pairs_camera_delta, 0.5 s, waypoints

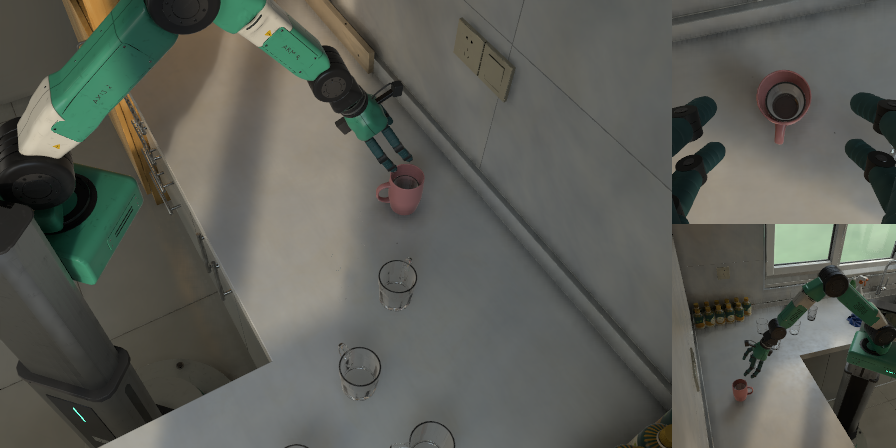R 108 -163 1326, 50 37 78, 31 77 -56, 89, tips 18 -53 147, 18 53 147, -18 53 147, -18 -53 147. Camera 1203, 0 -59 -81

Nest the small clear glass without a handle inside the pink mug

position x=-5 y=-1 z=-4 rotation rx=-0.1 ry=-0.2 rz=+0.1 grip=+1 thumb thumb_x=+0 thumb_y=+0 thumb_z=+0 index index_x=+0 index_y=+0 index_z=+0 middle middle_x=+0 middle_y=+0 middle_z=+0 ring ring_x=+0 ring_y=+0 ring_z=+0
